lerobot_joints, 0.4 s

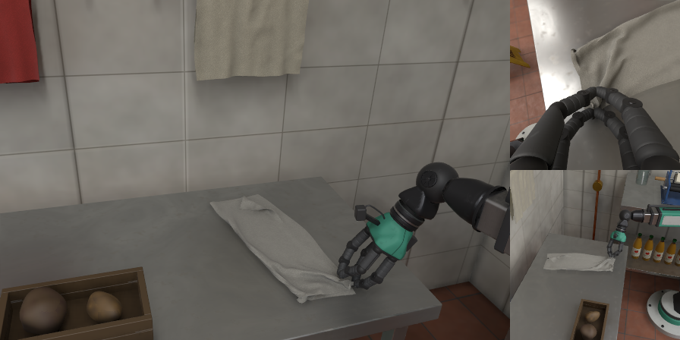R joints -15 23 23 27 -75 27, 592 258 753, 14 49 -86, 96 -26 1, 0, tips 18 -2 147, 18 7 148, -18 4 148, -18 -8 148. Torso joints 635. Camera -31 702 1350, 84 -31 -46, -32 -95 5
{"j1.pos": -15.2, "j2.pos": 22.7, "j3.pos": 22.7, "j4.pos": 26.6, "j5.pos": -74.7, "j6.pos": 26.7, "grip.pos": 0, "thumb_x.pos": 18.4, "thumb_y.pos": -2.5, "thumb_z.pos": 147.1, "index_x.pos": 18.4, "index_y.pos": 6.5, "index_z.pos": 148.4, "middle_x.pos": -18.4, "middle_y.pos": 4.5, "middle_z.pos": 147.7, "ring_x.pos": -18.4, "ring_y.pos": -8.4, "ring_z.pos": 147.5, "t1.pos": 634.8}

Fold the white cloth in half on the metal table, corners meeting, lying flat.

{"j1.pos": -11.6, "j2.pos": 17.0, "j3.pos": 17.0, "j4.pos": 38.8, "j5.pos": -73.2, "j6.pos": 19.3, "grip.pos": 0, "thumb_x.pos": 18.4, "thumb_y.pos": 26.2, "thumb_z.pos": 128.0, "index_x.pos": 18.4, "index_y.pos": -35.7, "index_z.pos": 117.2, "middle_x.pos": -18.4, "middle_y.pos": -36.0, "middle_z.pos": 116.8, "ring_x.pos": -18.4, "ring_y.pos": 32.5, "ring_z.pos": 118.6, "t1.pos": 633.7}
